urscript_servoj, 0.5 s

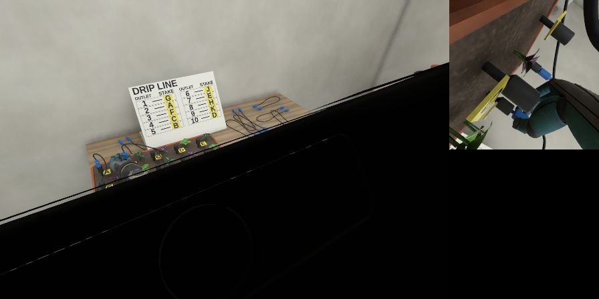R joints 123 -76 110 66 -17 -20 -1, 741 240 973, 91 -36 -21, 37 93 0, 7, tips 10 31 104, 18 50 105, 4 50 105. Torso joints 505. Base. Camera -13 176 1544, 71 -32 -63, -40 -91 0
servoj([2.1480, -1.3320, 1.9223, 1.1454, -0.2888, -0.3441, -0.0219])
rq_move(233)
set_thumb([0.010, 0.031, 0.104])
set_index([0.018, 0.050, 0.105])
set_middle([0.004, 0.050, 0.105])
set_torso([0.505])
set_base([0.000, 0.000, 0.0000])

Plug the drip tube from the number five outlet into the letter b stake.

servoj([2.1590, -1.3313, 1.9556, 1.1412, -0.2501, -0.3391, -0.0838])
rq_move(255)
set_thumb([0.017, 0.051, 0.096])
set_index([0.017, 0.039, 0.101])
set_middle([0.004, 0.040, 0.100])
set_torso([0.504])
set_base([0.000, 0.000, -0.0001])
